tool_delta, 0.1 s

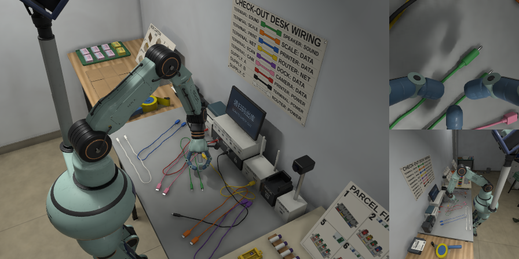R 22 1065 1007, 5 86 -50, -82 -25 -52, 24, tips 0 -20 132, 17 10 133, -17 10 133. Base. Camera 1112, 0 63 77, 100 0 0

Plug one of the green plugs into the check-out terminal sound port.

R505503508501501498501t500500500i500500500m500500500
